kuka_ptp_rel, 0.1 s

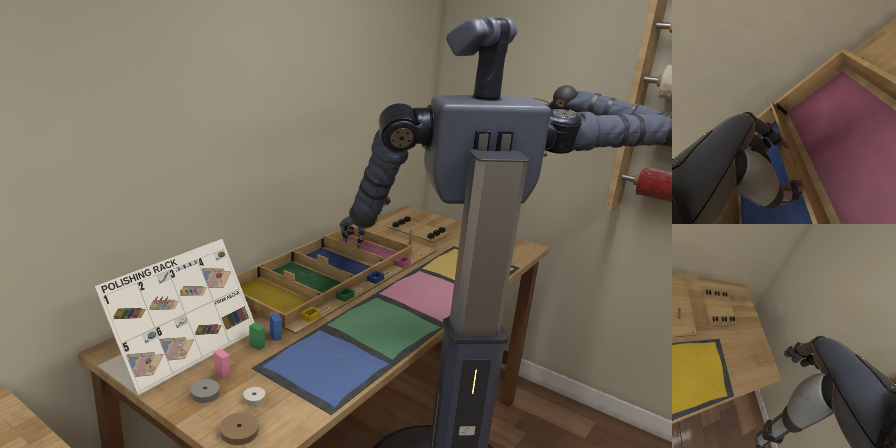R joints 101 88 -89 137 -109 74 -129, 420 -320 497, 0 0 -100, 100 0 0, 96, tips 15 -12 123, 21 106 124, 4 106 125, -13 107 122, -28 104 102. L joints 19 13 -23 67 -17 -66 73, 569 288 76, 0 0 -100, -68 -73 -1, 29, tips 15 -17 124, 15 -76 125, 6 -45 63, -10 -43 56, -22 -42 51. Torso joints 942. Base. Camera -1539 505 1009, 92 -7 -38, -6 -100 4

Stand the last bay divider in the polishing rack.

R: PTP_REL {A1 0.01, A2 -0.04, A3 0.01, A4 0.03, A5 -0.01, A6 0.04, A7 0.06}
L: PTP_REL {A1 0.05, A2 -0.16, A3 -0.05, A4 -0.59, A5 -0.20, A6 0.44, A7 0.25}
L: GRIP(14.2)
